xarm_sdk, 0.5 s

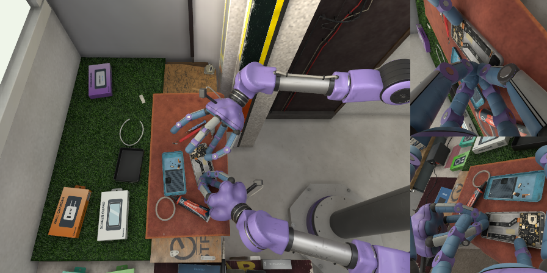R 790 71 125, 38 82 -42, -17 -39 -91, 195, tips 0 -110 179, 109 0 179, 1 111 178, -30 0 179. L 754 135 29, 65 -51 -57, -75 -31 -58, 0, tips 0 7 179, 10 -1 180, 0 -9 179, -10 -1 180. Camera 707 372 891, 10 -41 -91, -96 -26 2
right.set_servo_cartesian([790.0, 71.2, 125.3, -115.0, -0.3, -24.4])
right.set_gripper_position(850)
right.move_thumb(0.0, -109.7, 178.9)
right.move_index(109.5, 0.0, 179.0)
right.move_middle(0.6, 111.4, 178.2)
right.move_ring(-29.9, -0.1, 179.1)
left.set_servo_cartesian([754.2, 135.1, 28.5, -134.2, -35.4, -98.5])
left.set_gripper_position(0)
left.move_thumb(0.0, 7.2, 179.1)
left.move_index(10.3, -0.7, 179.9)
left.move_middle(0.3, -9.1, 179.3)
left.move_ring(-9.7, -1.0, 179.9)

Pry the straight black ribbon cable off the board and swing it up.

right.set_servo_cartesian([780.2, 61.8, 157.3, -106.3, 0.0, -24.5])
right.move_thumb(0.0, -109.6, 178.9)
right.move_index(109.3, -0.1, 179.0)
right.move_middle(0.0, 109.3, 179.0)
right.move_ring(-30.3, -0.2, 179.5)
left.set_servo_cartesian([753.8, 134.8, 24.6, -134.5, -35.4, -98.3])
left.move_thumb(0.0, -22.6, 156.8)
left.move_index(-32.9, 0.3, 144.4)
left.move_middle(0.0, 32.7, 144.8)
left.move_ring(33.0, 0.4, 144.6)
